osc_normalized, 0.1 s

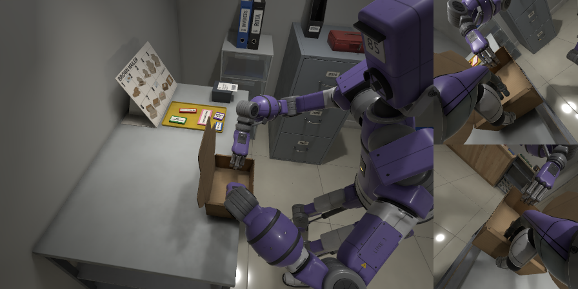R 475 -61 57, 11 0 -99, 1 100 0, 36, tips 15 21 124, 20 72 125, 4 72 125, -13 73 122. L 478 166 82, 11 -1 -99, 1 100 -1, 36, tips 15 -21 124, 21 -72 125, 4 -72 125, -12 -73 122. Base. Camera 519 595 805, 6 -70 -71, -99 -12 4

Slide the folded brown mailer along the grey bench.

[0.000, 0.000, 0.000, 0.000, 0.000, 0.000, 0.26, 0.000, 0.000, 0.000, 0.000, 0.000, 0.000, 0.000, 0.000, 0.000, 0.000, 0.000, 0.000, 0.001, 0.001, -0.039, 0.000, 0.000, 0.000, 0.25, 0.000, 0.000, 0.000, 0.000, 0.000, 0.000, 0.000, 0.000, 0.000, 0.000, 0.000, 0.000, 0.000, 0.000, 0.000]
